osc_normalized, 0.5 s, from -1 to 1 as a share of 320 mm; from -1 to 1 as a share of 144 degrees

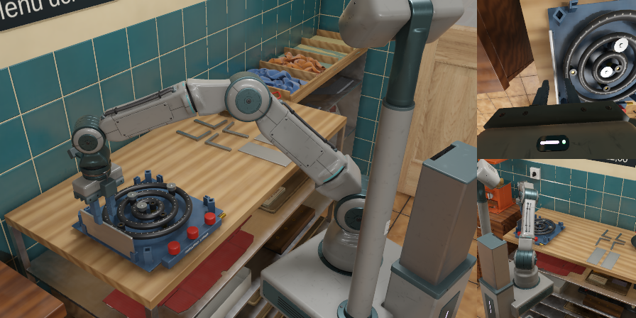R 456 469 118, 0 0 -100, 23 -97 0, 30. Base. Camera -450 825 845, 64 -56 -53, -65 -76 0

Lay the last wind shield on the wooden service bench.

[0.001, -0.002, -0.064, 0.000, 0.000, 0.000, 0.45, 0.000, 0.000, 0.000]
